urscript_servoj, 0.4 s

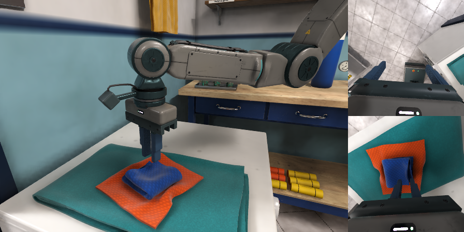R joints 35 7 63 4 -97 -29, 685 -327 936, 2 -4 -100, 43 -90 5, 22. L joints 48 0 68 0 -116 0, 725 239 1109, 0 0 -100, 0 -100 0, 110. Torso joints 940. Camera 787 48 1167, -37 -86 -34, -92 40 -2
servoj([0.6066, 0.1307, 1.1015, 0.0648, -1.6856, -0.5045]) # right
rq_move(205) # right
servoj([0.8364, 0.0002, 1.1893, -0.0007, -2.0214, 0.0003]) # left
rq_move(0) # left
set_torso([0.940])

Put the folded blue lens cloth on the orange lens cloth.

servoj([0.6208, 0.1576, 1.0637, 0.1306, -1.6865, -0.5166]) # right
servoj([0.8365, -0.0005, 1.1890, -0.0018, -2.0216, 0.0002]) # left
